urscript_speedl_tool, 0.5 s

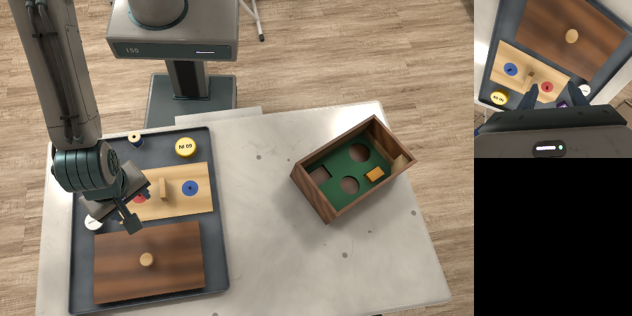R -211 671 172, 0 100 0, -74 0 -67, 60. Camera 772, 1 92 38, 100 -1 0

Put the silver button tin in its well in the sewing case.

speedl(in_tool([-0.099, 0.154, 0.032, 0.00, 0.00, -0.04]), a=5)
rq_move(117)
